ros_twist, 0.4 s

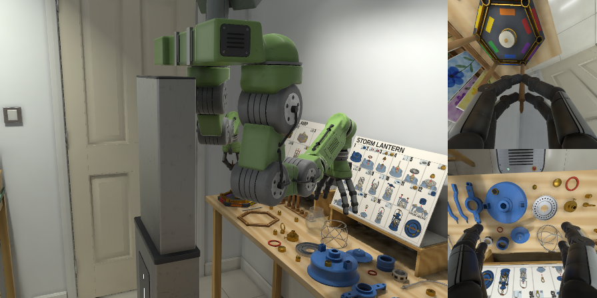R 459 5 1015, 0 0 -100, 0 100 0, 126, tips 18 -74 147, 18 74 147, -18 74 147, -18 -74 147. L 425 752 964, 13 22 -97, -86 51 0, 0, tips 18 4 146, 18 -7 146, -18 -12 146, -18 11 146. Base. Camera -345 -928 1431, 39 90 -20, 92 -39 2

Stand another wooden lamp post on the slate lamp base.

right_twist: {linear: {x: 0.000, y: 0.000, z: 0.000}, angular: {x: 0.00, y: 0.00, z: 0.00}}
right_gripper: {position: 0.126}
right_thumb: {thumb_x: 0.000, thumb_y: 0.000, thumb_z: 0.000}
right_index: {index_x: 0.000, index_y: 0.000, index_z: 0.000}
right_middle: {middle_x: 0.000, middle_y: 0.000, middle_z: 0.000}
right_ring: {ring_x: 0.000, ring_y: 0.000, ring_z: 0.000}
left_twist: {linear: {x: 0.000, y: -0.005, z: -0.015}, angular: {x: 0.00, y: 0.00, z: 0.00}}
left_gripper: {position: 0.000}
left_thumb: {thumb_x: 0.000, thumb_y: 0.000, thumb_z: 0.000}
left_index: {index_x: 0.000, index_y: 0.000, index_z: 0.000}
left_middle: {middle_x: 0.000, middle_y: 0.000, middle_z: 0.000}
left_ring: {ring_x: 0.000, ring_y: 0.000, ring_z: 0.000}
cmd_vel: {linear: {x: 0.000, y: 0.000}, angular: {z: 0.000}}
